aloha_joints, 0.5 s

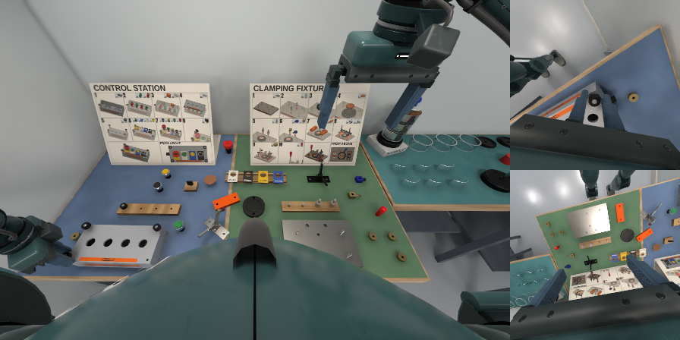R joints 96 44 -64 113 -73 115 -106, 377 -177 1241, 0 0 -100, 0 100 0, 110. L joints 8 107 -54 118 -95 42 154, 243 480 928, 0 0 -100, 72 69 0, 27. Torso joints 507. Base. Head 0 50. Camera 106 0 1431, 64 0 -77, 0 -100 0
[0.136, 1.876, -0.946, 2.059, -1.664, 0.731, 2.692, 0.24, 1.675, 0.761, -1.124, 1.969, -1.278, 2.011, -1.850, 1.00, 0.507, 0.000, 0.000, 0.000, -0.001, 0.874]

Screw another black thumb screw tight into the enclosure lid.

[0.103, 1.889, -0.926, 2.062, -1.656, 0.710, 1.587, 0.00, 1.675, 0.761, -1.124, 1.970, -1.277, 2.011, -1.850, 1.00, 0.507, 0.000, 0.000, 0.000, -0.003, 0.872]
